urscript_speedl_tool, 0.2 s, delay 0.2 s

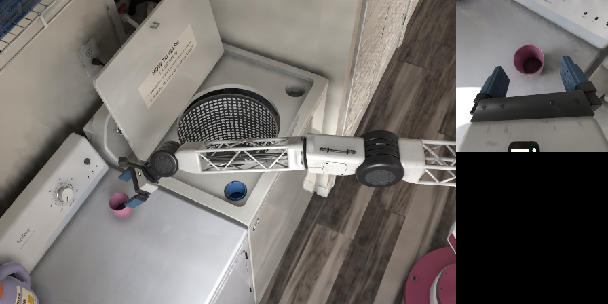R -432 1401 812, -78 57 -24, -29 0 96, 94. Camera 1497, -6 83 56, 100 8 0

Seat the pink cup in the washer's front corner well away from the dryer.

speedl(in_tool([-0.015, -0.008, 0.105, 0.00, 0.00, 0.00]), a=5)
rq_move(1)
